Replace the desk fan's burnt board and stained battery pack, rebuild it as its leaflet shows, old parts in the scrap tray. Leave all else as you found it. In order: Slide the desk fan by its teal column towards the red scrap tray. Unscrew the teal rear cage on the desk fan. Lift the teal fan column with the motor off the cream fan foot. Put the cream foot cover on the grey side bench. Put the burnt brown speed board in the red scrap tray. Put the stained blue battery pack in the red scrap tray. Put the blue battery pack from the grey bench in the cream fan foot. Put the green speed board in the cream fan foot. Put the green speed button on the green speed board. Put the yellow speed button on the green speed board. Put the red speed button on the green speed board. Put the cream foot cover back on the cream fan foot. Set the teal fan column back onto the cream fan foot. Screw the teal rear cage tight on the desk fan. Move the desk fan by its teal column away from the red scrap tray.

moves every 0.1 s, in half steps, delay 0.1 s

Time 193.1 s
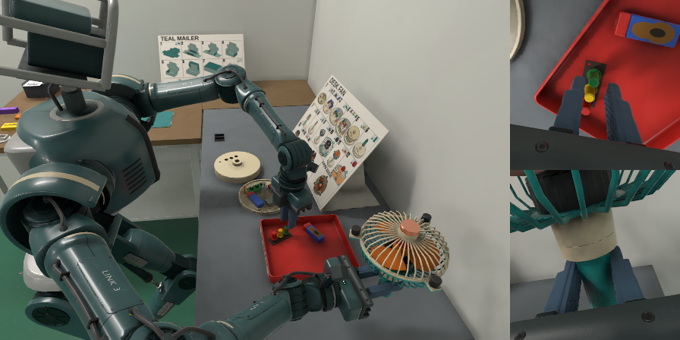C537 R573638345598498521521498402028e474602287 L525658401500600500554500416022e486586463

L498512500
L496526499500502500500
L496532499
L498526500
L500516500
hold
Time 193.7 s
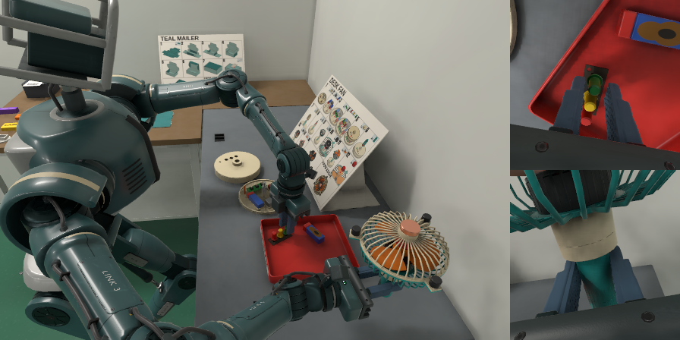C537 R573638345598498521521498402028e474602287 L524664401500600500554500416022e486590463

hold
L498498502500500500478
hold
L500500500
hold
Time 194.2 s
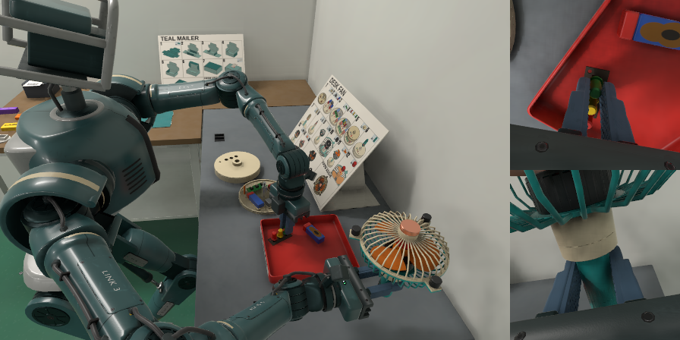C537 R573638345598498521521498402028e474602287 L524664401500600500554500416011e486590463

hold
hold
L500478500
L500454502
L497436506e493462507
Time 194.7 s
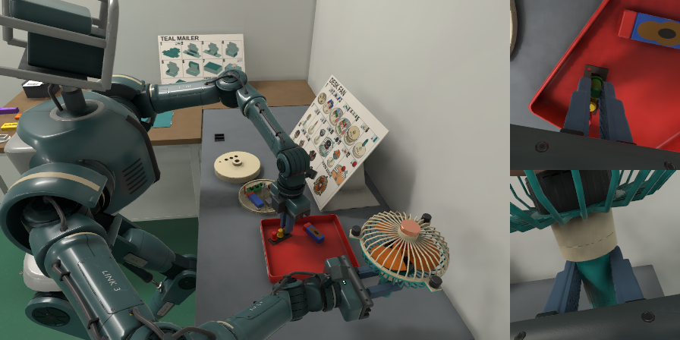C537 R573638345598498521521498402028e474602287 L524660401500600500554500416010e486588464

L494434515e490458517
L485452546e485464546
L477476578
L468494597500498500500
L466498600
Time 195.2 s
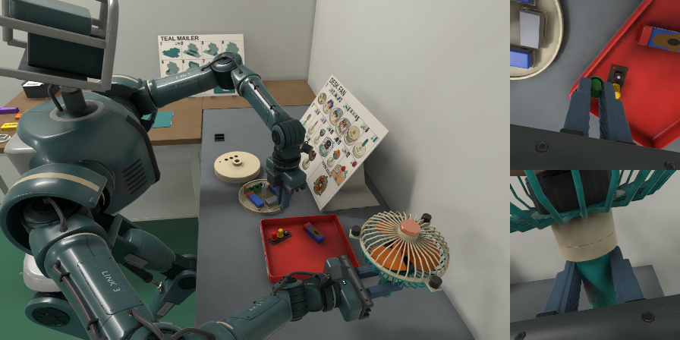C537 R573638345598498521521498402028e474602287 L520649416501600499554499416010e481580479

L468500600502498502500e461490589
L468500600e455492587
L468500598e450496586
L468502600500498500500e446502581
L471510591e448506571
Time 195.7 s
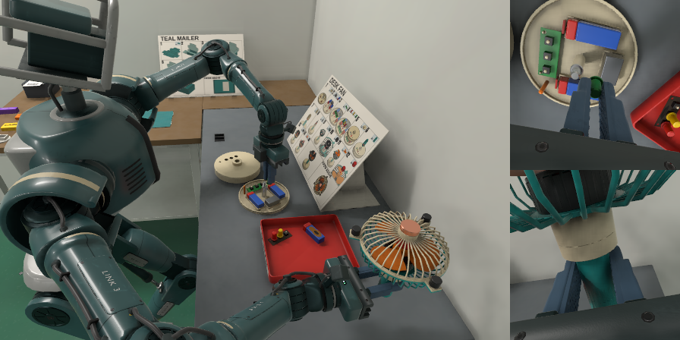C537 R573638345598498521521498402028e474602287 L512650442501600500555499417010e469579502

L474520573
L486528542
L494530517
L499520504
hold
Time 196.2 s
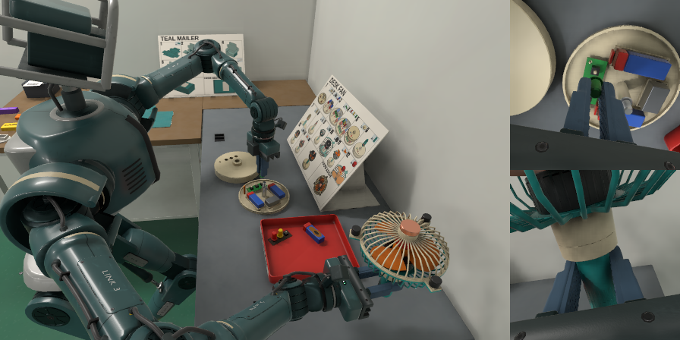C537 R573638345598498521521498402028e474602287 L508656453500600500555500417010e464582510

hold
hold
L500514500
L500528500
L500530500
L500520500
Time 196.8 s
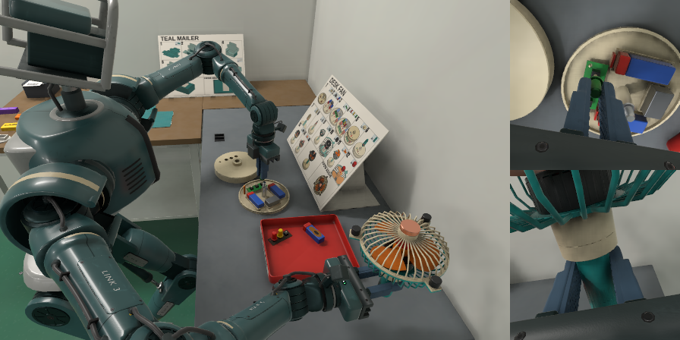C537 R573638345598498521521498402028e474602287 L508660453500600500556500417010e465584510

L498514500
L498512500
L500508500
hold
hold
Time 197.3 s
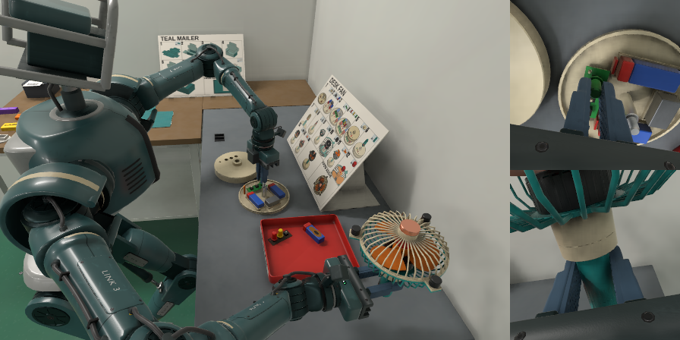C537 R573638345598497521521498402028e474602287 L508662453500600500556500417010e465585510

L500504500500500500514
L500504500500500500512
hold
L500498500
L500494500
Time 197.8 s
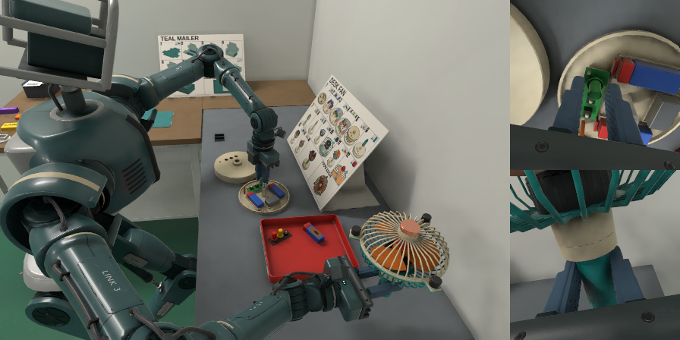C537 R573638345598498521521498402028e474602287 L508663453500600500556500417022e465585510

L500476500
L500458498
L502444488e497468492
L506442473
L512462443
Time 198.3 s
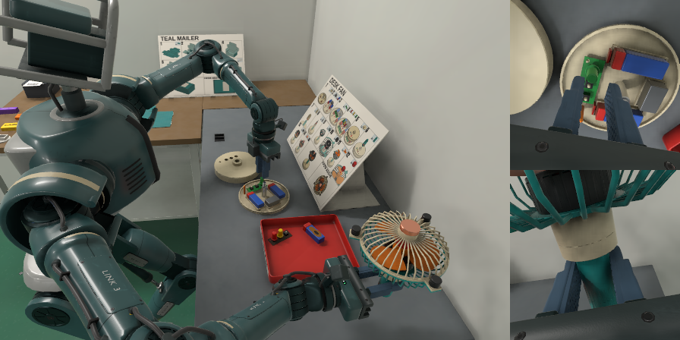C537 R573638345598498521521498402028e474602287 L509652450500600500556500417022e465580508

L520490416
L524504402
L522504398500502500500e555498413
L522502398e547498412
L522504398e541502411
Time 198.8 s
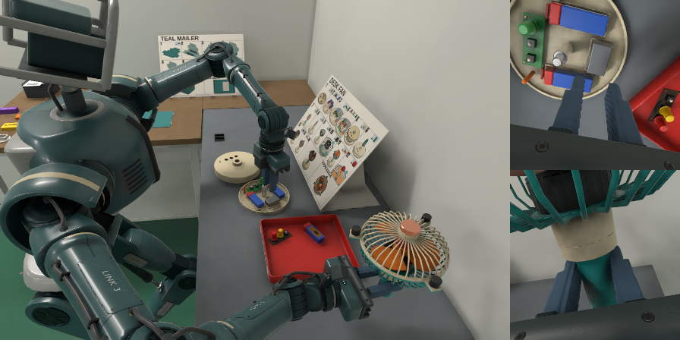C537 R573638345598498521521498402028e474602287 L514651425500600500555500416022e478579488

L522504398
L522504400500502500500
L520512412
L516522428498502498500
L510528455
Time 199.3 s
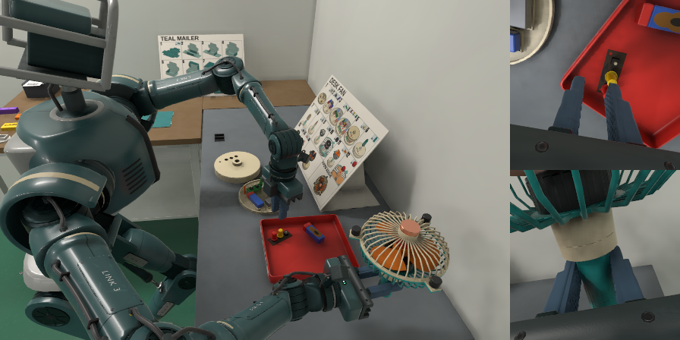C537 R573638345598498521521498402028e474602287 L519654401499600500554501416022e485583465

L504528482
L502518498
hold
L500500500
hold
L500502500
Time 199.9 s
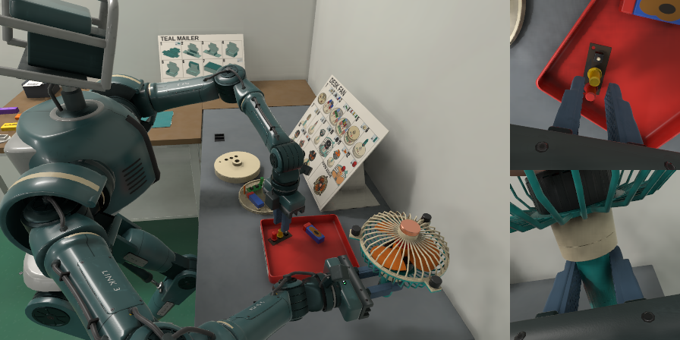C537 R573638345598498521521498402028e474602287 L520658398500600500554500416022e486586463

L500514502
L500528502e503510496
L498532500e503512494
L498526500e503510494
L500514500
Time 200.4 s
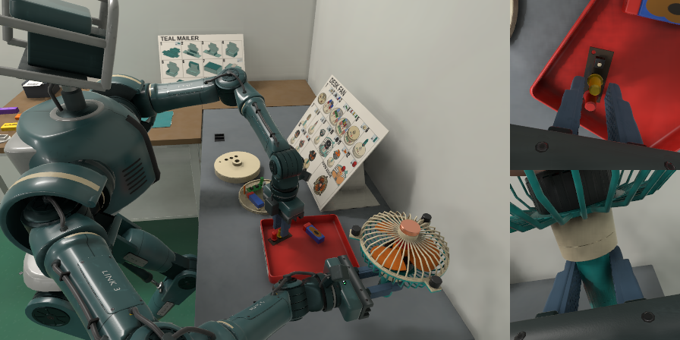C537 R573638345598498521521498402028e474602287 L520664399500600500554500416022e486588462

hold
hold
L500500500500500500478
hold
hold
hold
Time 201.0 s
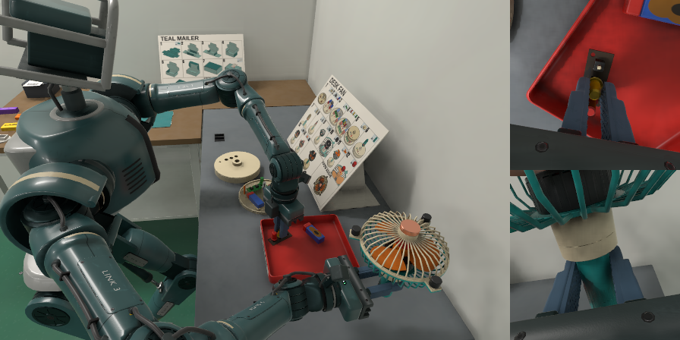C537 R573638345598498521521498402028e474602287 L520664398500600500554500416011e486589462

hold
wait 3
L500478502
L500454502
L497436506
L494434515
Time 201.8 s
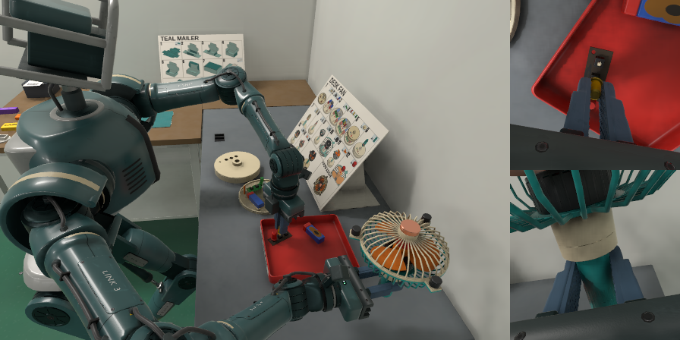C537 R573638345598498521521498402028e474602287 L520658399500600500554500416010e485585464

L485452546e485464546
L475476577
L468494597500498502500
L468498600
L467500602e461490591
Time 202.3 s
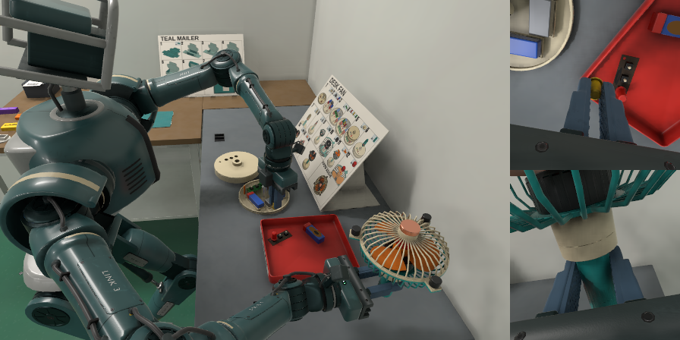C537 R573638345598498521521498402028e474602287 L515650416500600499554499416010e479579484

L467500602502498500500
L467500602
L468502598
L472512587
L476524571e458510553
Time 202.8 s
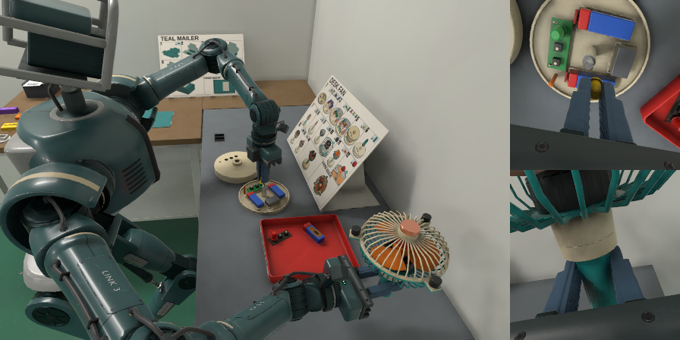C537 R573638345598498521521498402028e474602287 L507650442501600500555499416010e466579506

L486532544
L496530518
L497520504
L498508500500498500500
hold
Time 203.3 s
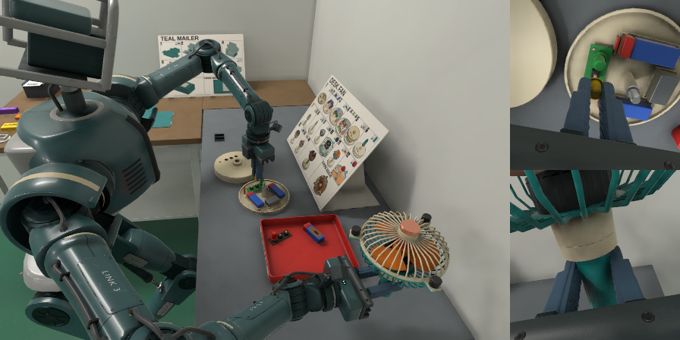C537 R573638345598498521521498402028e474602287 L504657450500600500555500416010e464582510

hold
L502512500
L502524500
L500526500
L500518500
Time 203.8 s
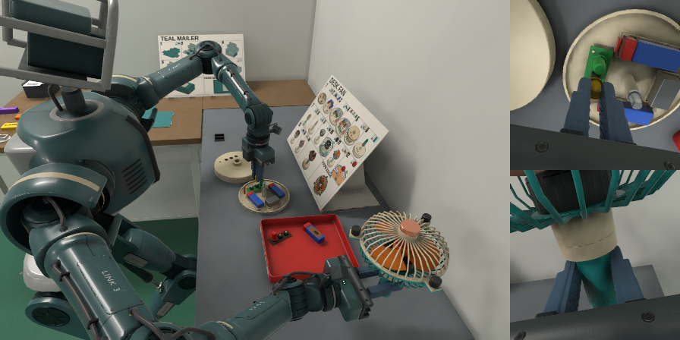C537 R573638345598498521521498402028e474602287 L504660450500600500556500417010e465584510

L500512500
L500510500
L500510500
hold
hold
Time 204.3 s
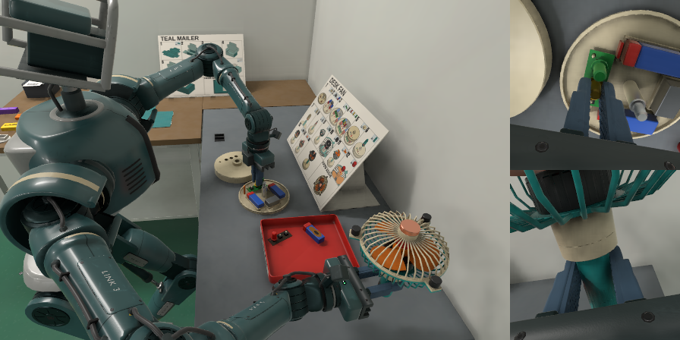C537 R573638345598498521521498402028e474602287 L504662450500600500556500417010e465585510

L500502500500500500515
L500502500500500500512
hold
hold
L498496500
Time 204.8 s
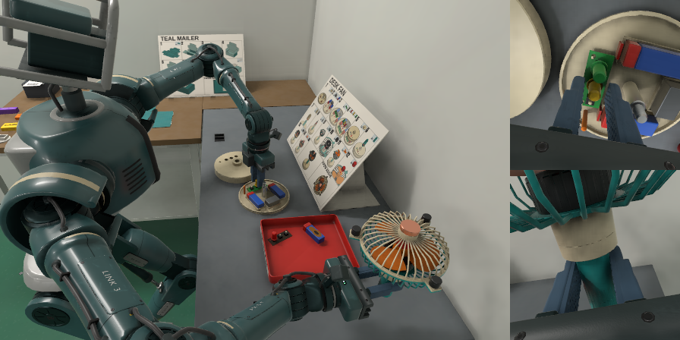C537 R573638345598498521521498402028e474602287 L505663450500600500556500417022e465585510

L498478500
L500456498
L504442488e497470494
L506442473e507468481
L514462443500502500500e528476458
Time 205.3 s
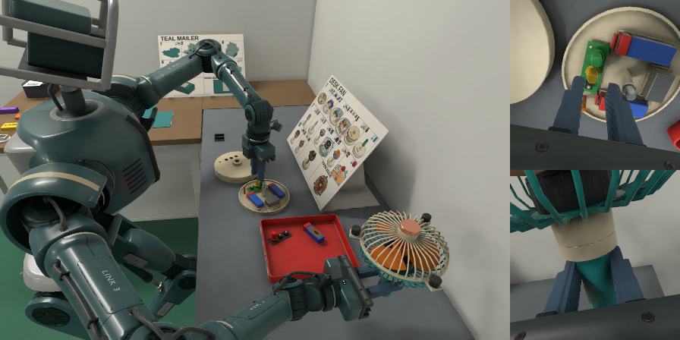C537 R573638345598498521521498402028e474602287 L505652447500600500556500417022e465579508

L520488416e550488432
L522500402
L522504398
L522504400500502500500
L522504398
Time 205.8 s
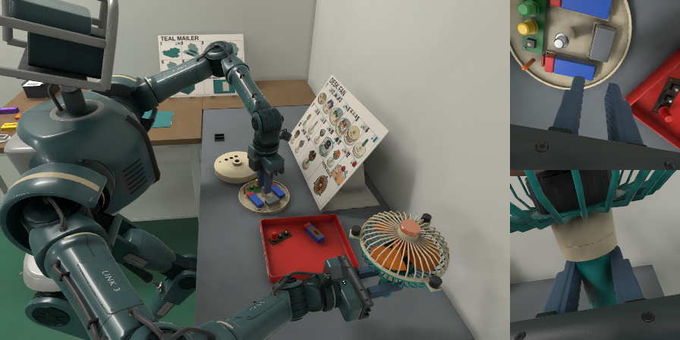C537 R573638345598498521521498402028e474602287 L510651423500600501555501416022e478579488

L522504398e535506406
L522504400e527506407
L521512410498502498500e522514414
L517522426e516520430
L510528457
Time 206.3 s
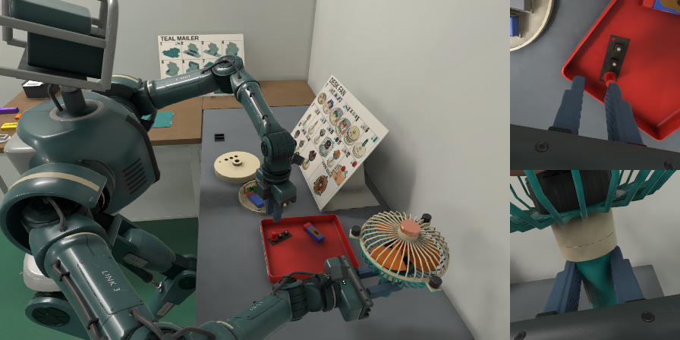C537 R573638345598498521521498402028e474602287 L516654398500600500554500416022e485582464

L504528484
L502518498
hold
hold
L500500500
L500502500
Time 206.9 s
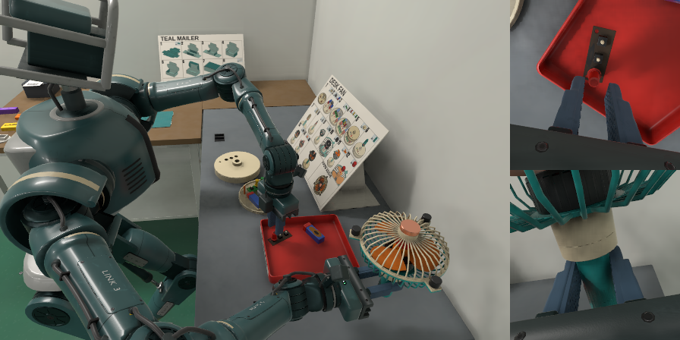C537 R573638345598498521521498402028e474602287 L516658396500600500554500416022e485585462

L498514500
L496528501500498500500
L498532502
L500526500
L500516500
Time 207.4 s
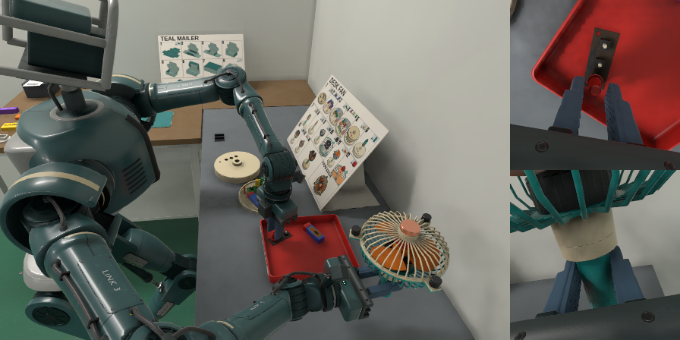C537 R573638345598498521521498402028e474602287 L516664396500600500554500416022e486588462

hold
L500500500
L500500500500500500478
hold
hold
hold
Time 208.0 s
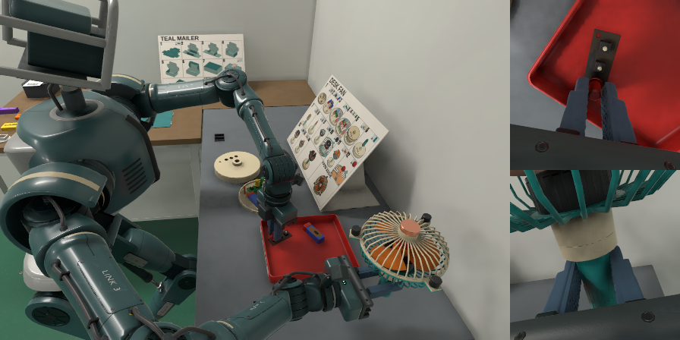C537 R573638345598498521521498402028e474602287 L516664396500600500554500416011e486588461

hold
hold
L500478500
L500454500
L497436506e490460511
L494434517
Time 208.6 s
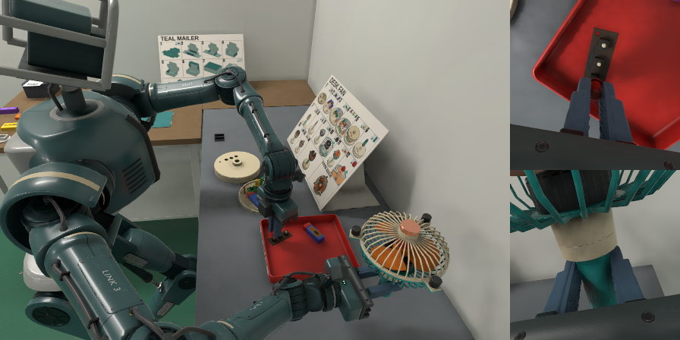C537 R573638345598498521521498402028e474602287 L516658396500600500554500416010e485584463

L485452546
L475476577
L470492595500498502500
L468498600e469488593
L468500600e461486589
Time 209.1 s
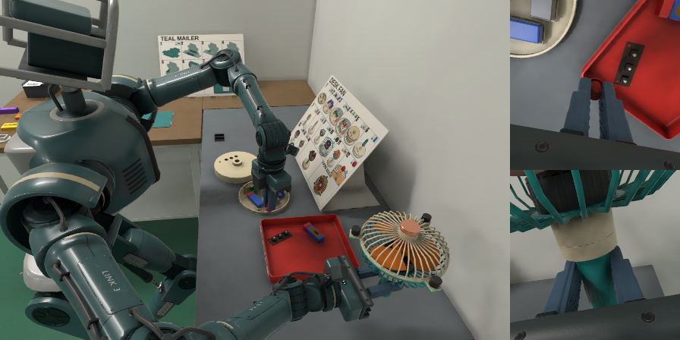C537 R573638345598497521521498402028e474602287 L511650413500600499555499416010e479578483

L468500600
L467500602
L468502600
L469512589
L476524571e458510555
